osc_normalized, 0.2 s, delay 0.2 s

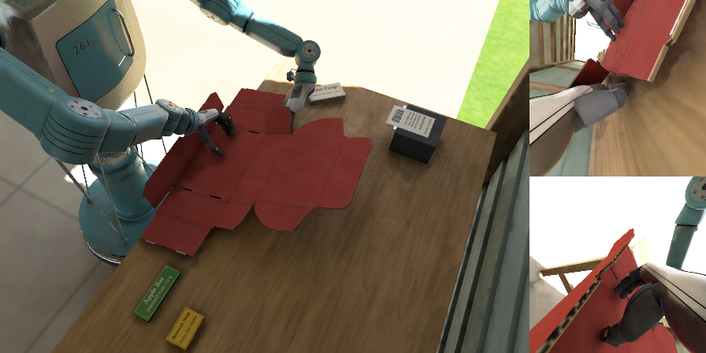R 424 52 802, 50 8 -86, -10 99 4, 60, tips 9 7 124, 19 82 125, 4 82 125. L 605 198 774, 50 -29 -81, 20 96 -22, 47, tips 55 -82 76, 29 -141 100, 5 -147 110. Base. Camera 857 -576 1689, -26 52 -81, 90 43 0

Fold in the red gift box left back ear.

[0.000, 0.000, 0.000, 0.000, 0.000, 0.000, 0.05, 0.000, -0.007, 0.000, 0.000, 0.010, -0.002, 0.004, 0.008, 0.000, 0.019, -0.017, 0.046, 0.000, -0.147, -0.071, -0.11, -0.023, -0.024, 0.000, 0.003, 0.004, 0.007, 0.000, 0.000, 0.000, 0.000, 0.000, 0.000]
